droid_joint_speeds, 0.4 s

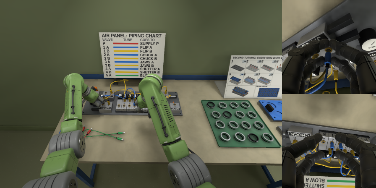R joints -21 -4 72 51 39 -123 -38, 578 -21 158, 34 6 -94, -18 98 0, 21, tips 19 -19 147, 18 18 147, -18 19 146, -18 -19 147. L joints 13 29 27 47 53 -111 -100, 683 265 75, 27 -24 -93, 58 81 -4, 0, tips 18 6 146, 18 -6 146, -18 -14 146, -18 10 146. Torso joints 775. Base. Head 0 46. Camera 115 1 743, 70 0 -72, 0 -100 0

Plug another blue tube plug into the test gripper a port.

[0.00, 0.00, 0.00, 0.00, 0.00, 0.00, 0.00, 0.84, 0.000, 0.000, 0.000, 0.000, 0.000, 0.000, 0.000, 0.000, 0.000, 0.000, 0.000, 0.000, 0.00, 0.00, 0.00, 0.00, 0.00, 0.00, 0.00, 0.88, 0.000, 0.032, 0.005, 0.000, -0.036, 0.008, 0.000, -0.027, 0.007, 0.000, 0.038, 0.008, 0.000, 0.000, 0.000, 0.000, 0.00, 0.00]
